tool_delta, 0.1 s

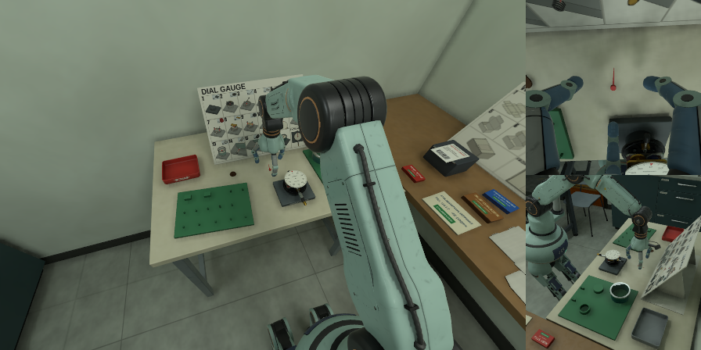R 30 605 569, 0 100 -1, 96 0 -29, 92, tips 0 -54 147, 46 27 147, -47 27 147. Base. Head -17 50. Camera 649, 0 77 64, 100 0 0

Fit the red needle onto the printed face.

R500500510500500500501t500500500i500500500m499500500 B500500500
